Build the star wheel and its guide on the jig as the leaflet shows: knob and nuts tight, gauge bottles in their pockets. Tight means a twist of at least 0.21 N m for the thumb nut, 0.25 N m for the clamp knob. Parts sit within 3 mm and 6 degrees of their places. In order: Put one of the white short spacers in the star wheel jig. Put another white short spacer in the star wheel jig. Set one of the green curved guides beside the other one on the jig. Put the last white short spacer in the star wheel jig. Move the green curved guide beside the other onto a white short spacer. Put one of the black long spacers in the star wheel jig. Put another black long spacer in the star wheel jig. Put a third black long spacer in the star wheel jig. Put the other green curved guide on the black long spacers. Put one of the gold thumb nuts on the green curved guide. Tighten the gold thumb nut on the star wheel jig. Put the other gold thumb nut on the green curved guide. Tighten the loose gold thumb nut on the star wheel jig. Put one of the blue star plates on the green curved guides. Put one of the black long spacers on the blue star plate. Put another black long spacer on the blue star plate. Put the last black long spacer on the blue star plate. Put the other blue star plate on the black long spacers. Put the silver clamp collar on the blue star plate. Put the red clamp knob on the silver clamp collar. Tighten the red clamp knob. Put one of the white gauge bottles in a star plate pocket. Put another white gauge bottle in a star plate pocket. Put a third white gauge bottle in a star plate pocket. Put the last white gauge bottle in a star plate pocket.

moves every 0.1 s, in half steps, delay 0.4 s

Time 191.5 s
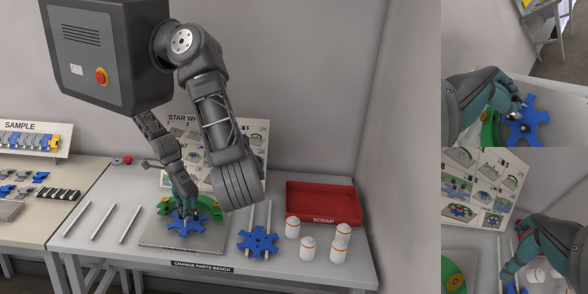C529 R522685524500600500563500578096t515491624i523603625m506604625r490540566e509615415 L471700500500600499433501574010t515467624i524443626m507442626r490457555e407625591

L498504501498500499500
L497508503497500497500
L497512503497500497500
L499512502
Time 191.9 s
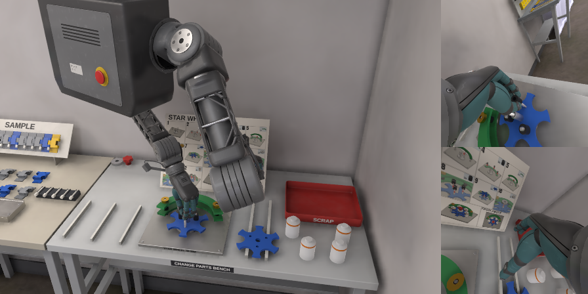C529 R522685524500600501563500578096t515491624i523603625m506604625r490540566e509615415 L471701499500600498434502575010t515467624i524443626m507442626r490457555e408624591

L502512501
L500510500
L498508499
hold
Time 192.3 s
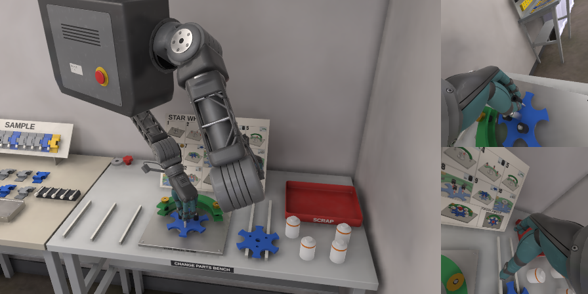C529 R522685524500600501563500578096t515491624i523603625m506604625r490540566e509615415 L470703500502600496434504575010t515467624i524443626m507442626r490457555e406625591

hold
hold
L500516500
L500530500t501492498i499505498m499504498
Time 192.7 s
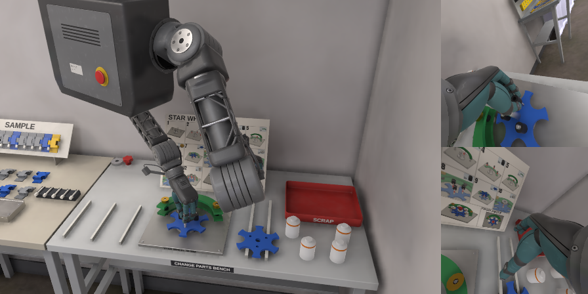C529 R522685523500600501563500578096t515491624i523603625m506604625r490540566e509615415 L470705500502600496434504575010t515467624i524443626m507442626r490457555e406625590

L498528499t500497499i500502499m500501499
L500516500t500501500i500499500m500499500
L499508502t500503500i500497500m501497500
Lt500505500i500495500m500495500
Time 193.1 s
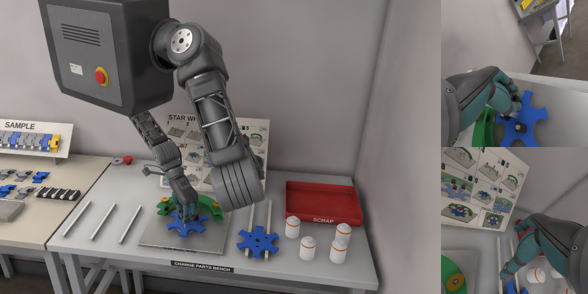C529 R522685524500600501563500578096t515491624i523603625m506604625r490540566e509615415 L471706500502600496434504575010t515467624i524443626m507442626r490457555e406626590

Lt500507500i500490500m500491500r500502505
L500500500t500503500i499493500r500503506
Lm500497500r500502507
R501502496500502500500t500499500i500501500m500501500 L500496500i499500500r500502504
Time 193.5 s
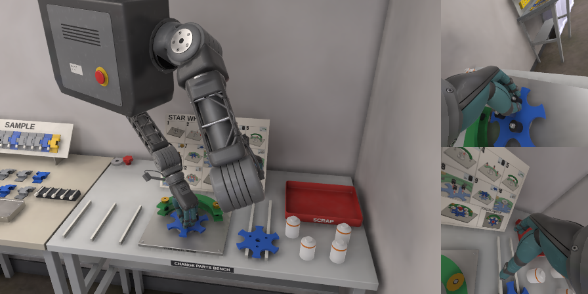C529 R522685524500600501563500578096t515491624i523603625m506604625r490540566e509615415 L470710500502600496434504575014t515469624i525441626m507440626r490457555e407627588

R503508482500512500500 L500480500500498500500r500500505
R506516466500524500500e465498485 L499458502500492500500r500499503
R509526448499538502500 L492440512500476500500m500501500r500499502
R514534433500550500500 L486430527499460502500
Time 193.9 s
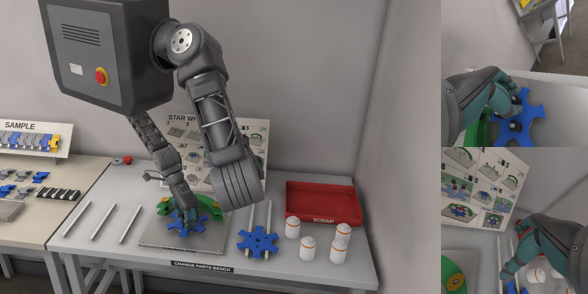C529 R522685523500600501563500578096t515491624i523603625m506604625r490540566e509615415 L470710500502600496434504575027t515474624i524432626m507432626r490460562e406627588

R514542419498560499500 L474434551501446502500e397510503
R518548411498566499500 L469440574501438502500e387502502
R520552412500568500500 L464454592502434501500e382494498
R517556415500566500500 L459466596502434501500e387488495
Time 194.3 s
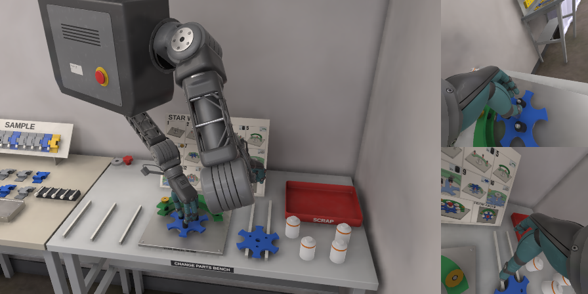C529 R524688517499600501575500567096t515490624i523603625m506605625r490540566e502614412 L470702501502600496428504569026t515474624i523433626m507433626r490460566e401627589

R514556427498560499500 L456478599501434502500e396482492
R511552443498550499500 L457484602501434502500e409478491
R508544465498538499500 L459490603504434501500e421476491
R505534483498524499500 L461494597504436501500e436476491
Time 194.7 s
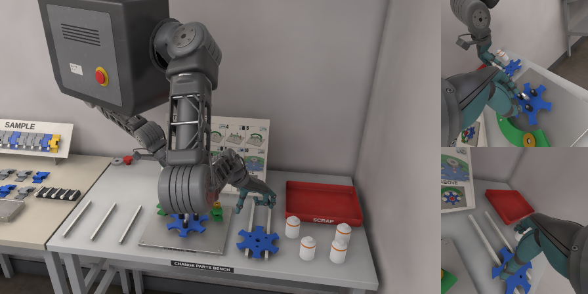C529 R527699497499600501598501520096t515490624i523603625m506605625r490540566e477615411 L463689518501600498404502527026t515473624i523433626m507433626r490460566e372627590

R502520494501512498500 L463496587502444501500
L469498574502452501500
L474500559501462502500
L481500542501472502500
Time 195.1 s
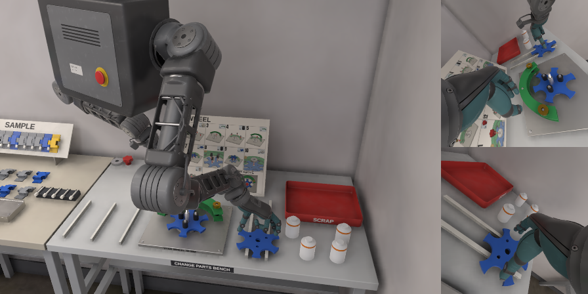C529 R529708487499600500599501489096t515490624i523603625m506605625r490540566e469618416 L455686537501600499401500486026t515473624i523433626m507433626r490460566e358623589

L491502524502484501500
L498502508
hold
L500500500
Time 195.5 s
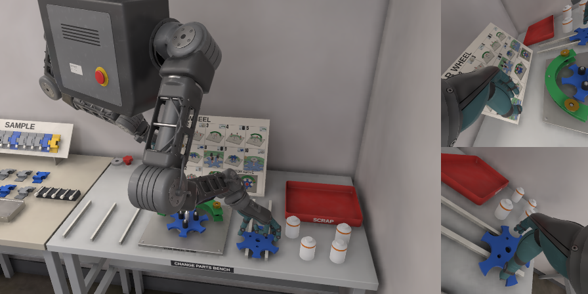C529 R529711486499600501599501484096t515490624i523603625m506605625r490540566e468620418 L448685553500600500412500452026t515473624i523433626m507433626r490460566e350619588

R502502501
R502520501
R501536502498500499500t500506501i500496500m500495500
R499532502i500496500
R499516502i500498500m500495500
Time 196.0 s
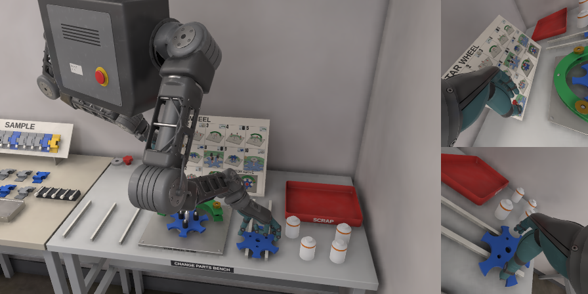C529 R529711486499600501599501484096t515490624i523603625m506605625r490540566e468620418 L447685556500600500416500446026t515473624i523433626m507433626r490460566e348618588

R501506498t500503500i501506498m500495500
Rt500498500m500495500
Rm500495500
Rt499505501i500502499m500497500
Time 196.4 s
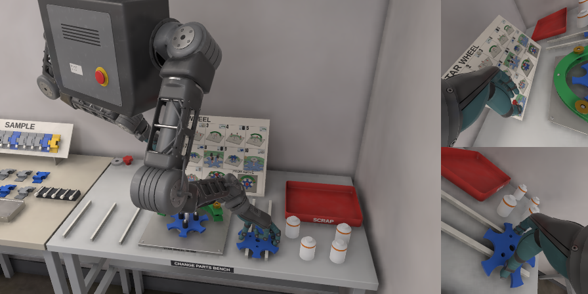C529 R530717487500600500599500484089t515494624i523597627m506600625r490540566e468622421 L447685556500600501416500446026t515473624i523433626m507433626r490460566e348618588

R500496500500498500500t500516503i500496501m500493500r500500497e509498492
R500480500500494500500t500524503i499492502m500490500
R500460500500488500500t501521502i500493501m500489500r500500497
R493444502500470500500r500500497
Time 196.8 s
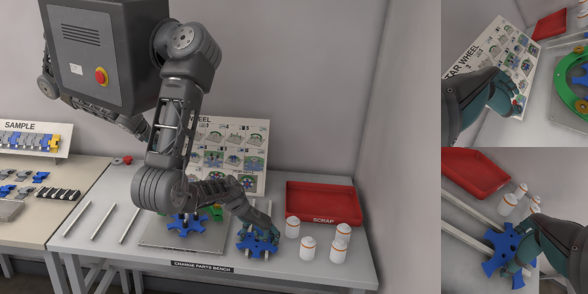C529 R530717486500600500599500484089t515493624i524599626m506595625r490540566e468622421 L447685556500600500416500446026t515473624i523433626m507433626r490460566e348618588

R484436506500452500500m499489499
R466436511500440500500r500500497e557430429
R449440518500432500500t500520502r500501497
R435452522500430500500
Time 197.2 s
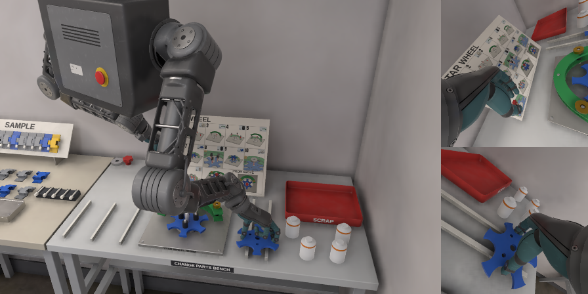C529 R530713487500600500599500489083t515498626i523597627m507594625r490540563e469620418 L447685556500600500416500446026t515473624i523433626m507433626r490460566e348618588

R428464524499430502500
R423474527501430502500i501496501r500501498e574456476
R421482528502428501500e581468489
R419488528500430500500
